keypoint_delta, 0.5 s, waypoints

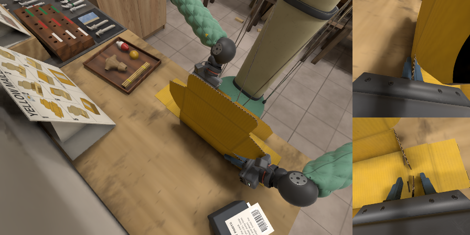R 105 581 395, -39 82 -42, -73 0 68, 46. L 216 582 151, -61 57 55, 67 0 74, 2. Base. Camera 612, 4 89 46, 100 -5 0

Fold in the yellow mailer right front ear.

R478509476496500504505500496 L500501500496499497503499503 B500500500
